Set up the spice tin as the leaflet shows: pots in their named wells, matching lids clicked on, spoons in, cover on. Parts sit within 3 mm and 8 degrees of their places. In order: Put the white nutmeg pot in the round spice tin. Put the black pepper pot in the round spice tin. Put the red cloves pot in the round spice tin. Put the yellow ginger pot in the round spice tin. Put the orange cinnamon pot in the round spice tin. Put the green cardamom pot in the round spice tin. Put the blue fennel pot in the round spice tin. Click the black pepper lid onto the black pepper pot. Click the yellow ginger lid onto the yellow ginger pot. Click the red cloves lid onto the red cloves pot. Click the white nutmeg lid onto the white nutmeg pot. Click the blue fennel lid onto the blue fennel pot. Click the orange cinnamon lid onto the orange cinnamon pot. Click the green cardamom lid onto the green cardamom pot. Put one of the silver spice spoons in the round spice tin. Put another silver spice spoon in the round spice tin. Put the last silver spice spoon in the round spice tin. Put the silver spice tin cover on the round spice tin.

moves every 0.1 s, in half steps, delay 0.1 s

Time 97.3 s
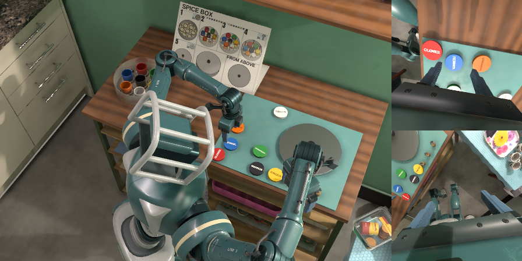C554 R561806410500600502542502409110e532758341 L521869505501600502548498588069e467816553

L563508422
L565510423500500498504
L561510428
L554512434
L539516447498500500497e553502460
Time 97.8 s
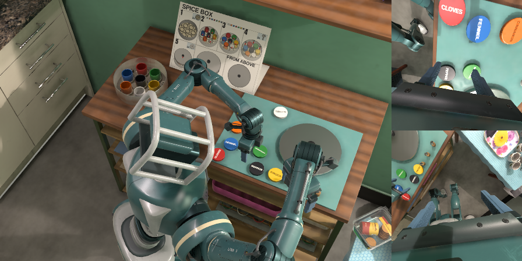C554 R561806410500600502542502409110e532758341 L536871486502600502548498588073e487818544

Re498502502 L526522462
L515522481
L506520494
L500516500
hold
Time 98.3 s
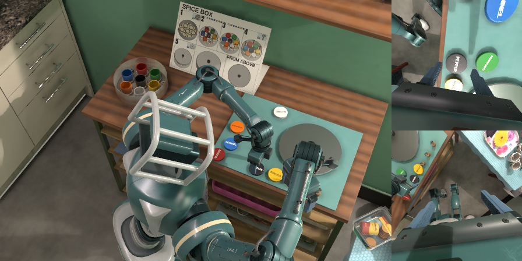C554 R561806410500600502542502409110e532759341 L543877478501600501548499588070e496819537

hold
hold
L500504500
L500512498500500500497
L498524498500500500507
L498530500
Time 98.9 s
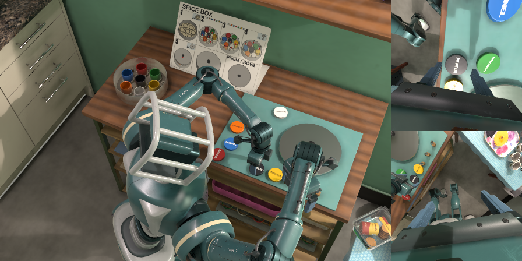C554 R561806410500600502542502409110e532759341 L543878478501600501548498588067e496820537

L500524500
L502516500
hold
hold
L500500500
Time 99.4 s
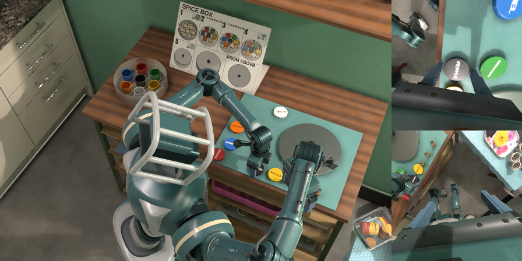C554 R561806410500600502542502409110e532759341 L543884478501600501548498588067e496823537

hold
L500500500500500500460
L500500500500500500460
L500500500500500500460
L500500500500500500460
L500500500500500500490
L500500500500500500490
L500500500500500500490
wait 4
L500492500
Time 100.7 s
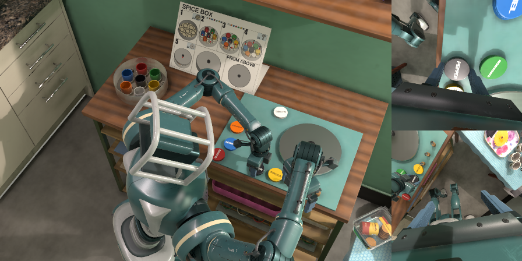C554 R561806410500600502542502409110e532759341 L543884478501600501548498588057e496823537

L500480500
L500464500
L500452498
L502436498
L500426506
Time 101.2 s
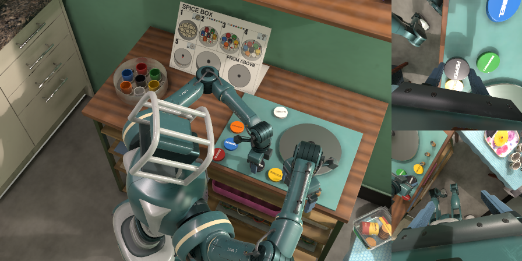C554 R561806410500600502542502409110e532759341 L543875477502600501548498588057e496819537

L482436533
L458456565
L445476582
L443488584
L441496584
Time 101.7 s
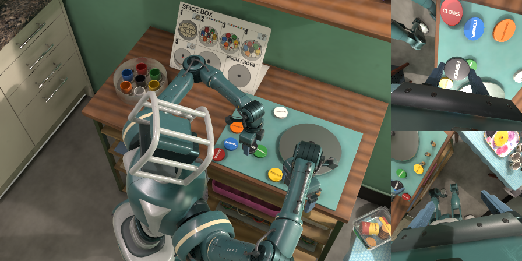C554 R561806410500600502542502409110e532759341 L534862491502600501548498588057e485813545

L443498584
L445496584
L447496584
L445496584
L442498586
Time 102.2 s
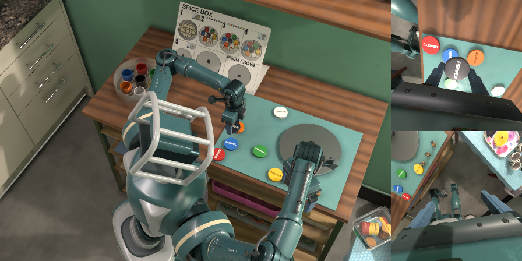C554 R561806410500600502542502409110e532759341 L519861514502600501548499588057e459814555

L440496586
L441494582
L441494580
L439496580
L437496580
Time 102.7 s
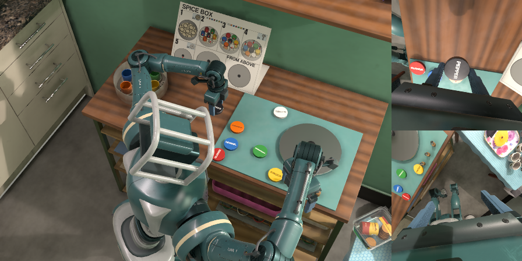C554 R561806410500600502542502409110e532759341 L503860537502600501548499588057e433815556

L435496579
L433498575
L429498571
L424498569
L422500565e438504468
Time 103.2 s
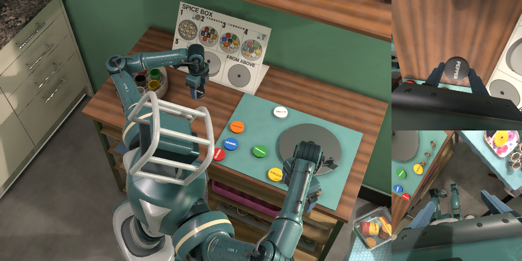C554 R561806410500600502542502409110e532759341 L482859559502600501548499588057e408815548

Re498502502 L418502560e442510466
L413500552e443510462
L411500546e445504460
L409502542e449502459
L407502542e453504457
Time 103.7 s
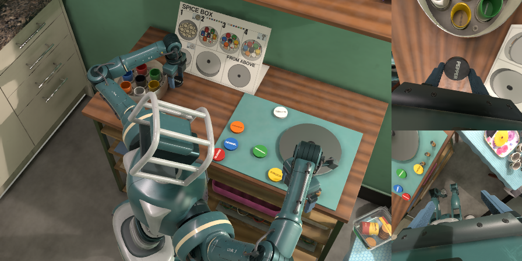C554 R561806410500600502542502409110e532759341 L461860572502600501548498588057e396817540

L406502540e459504461
L409500542e468504466
L411500544
L414502540
L420502533
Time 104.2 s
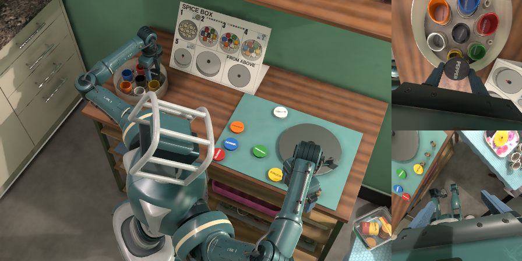C554 R561806410500600502542502409110e532759341 L436860583502600501548499588057e386818530

L434502528
L447504524
L467510514e495506492
L484516507
L494510504
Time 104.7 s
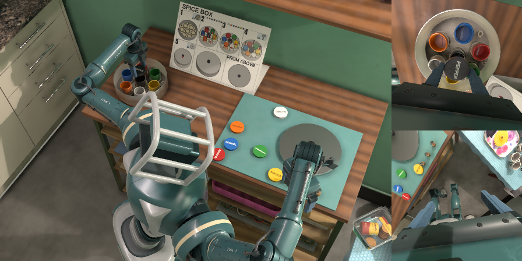C554 R561806410500600502542502409110e532759341 L422862589502600501548498588057e382818526

hold
L502500500
hold
hold
hold
L500508500
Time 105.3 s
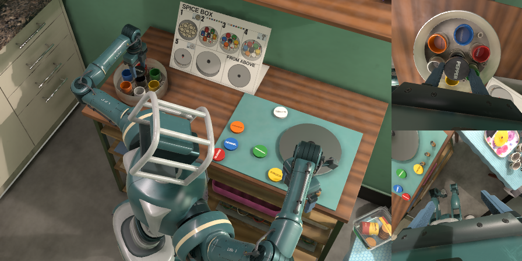C554 R561806410500600502542502409110e532759341 L422863590501600501548498588057e382818526

L500516500
L502528500
L502538500
L502534500
L502524500
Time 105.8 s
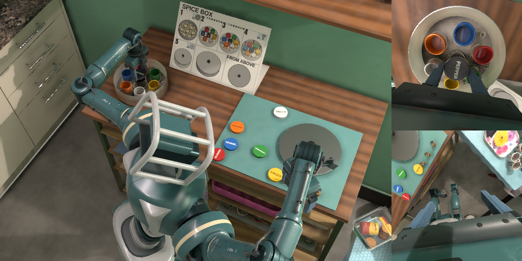C554 R561806410500600502542502409110e532759341 L422869590501600501548499588057e382818526

L502512500
L500504500
hold
hold
L500502500
L500504502
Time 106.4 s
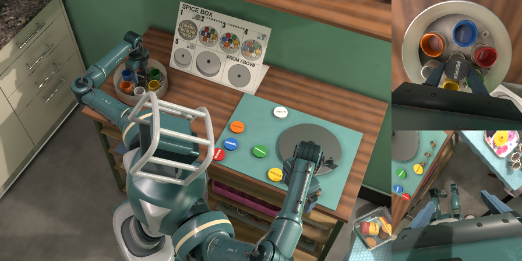C554 R561806410500600502542502409110e532759341 L422872590501600501548498588057e382818526

L500510502
L500512500e500512498
L498510498e498510496
L500508500
hold
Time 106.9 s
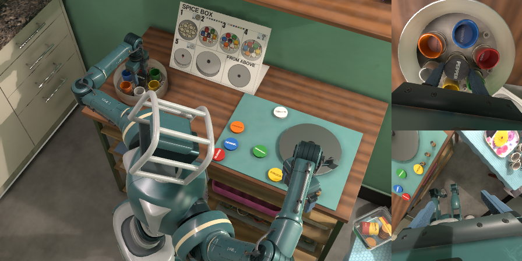C554 R561806410500600502542502409110e532758341 L422874590502600501548498588057e382820526

L500500500
hold
hold
L500504500
L502508502
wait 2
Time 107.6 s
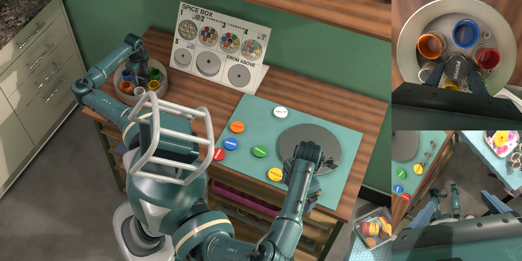C554 R561806410500600502542502409110e532758341 L422875590501600501548498588057e382819526

L500506500
hold
hold
L500510500
L498512500
hold
L498512500
hold
hold
L500514500
L500518500
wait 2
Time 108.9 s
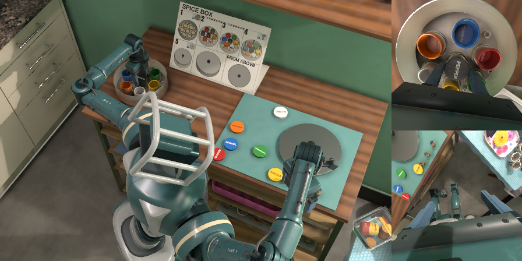C554 R561806409500600502542502409110e532758341 L422875590502600502548498588057e382819526

hold
L498512500
L498506500
L498498500
L496490500500500500500
L498486500
L500488498
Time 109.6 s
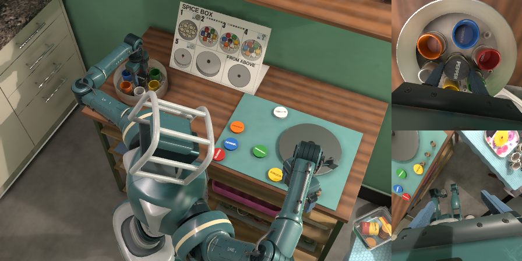C554 R561806410500600502542502409110e532758341 L422874590502600501548498588057e382819526

L500494500
hold
hold
hold
L500494500
L502488500
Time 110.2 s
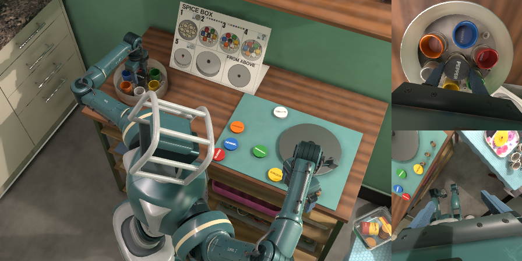C554 R561806410500600502542502409110e532758341 L422873590502600501548498588057e382819526

L502490498
hold
hold
hold
L500504500
L500510502
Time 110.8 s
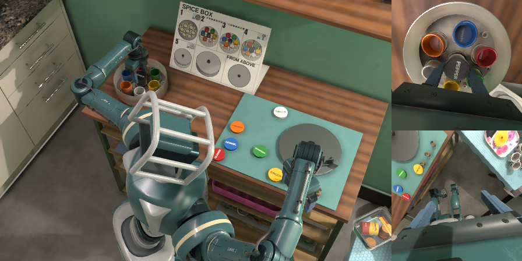C554 R561806410500600502542502409110e532758341 L422871590502600501548498588057e382818526

L500516502
L500520502
L500516500
L500512500e500508500
hold
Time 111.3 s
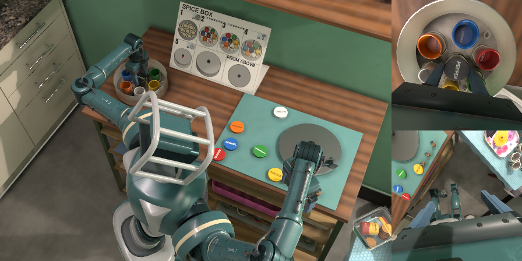C554 R561806410500600502542502409110e532758341 L422875590502600501548498588057e382819526

hold
hold
hold
L500504500500500500514
L500504500500500500507
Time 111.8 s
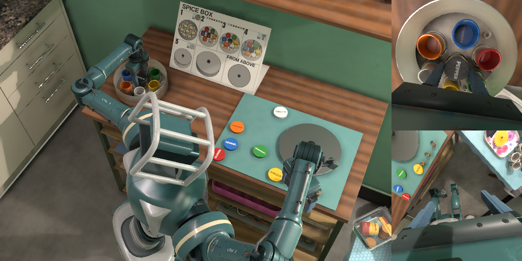C554 R561806410500600502542502409110e532759341 L422875590502600501548498588057e382820526

hold
hold
hold
hold
L500490500
L500478500
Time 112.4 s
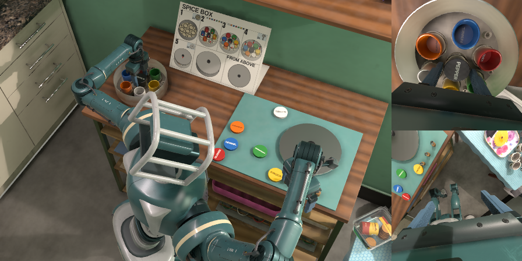C554 R561806410500600502542502409110e532759341 L422876590502600501548498588064e382820526

L500464500
L506454498
L529458486
L556468474e509502511
L578484465e513504515
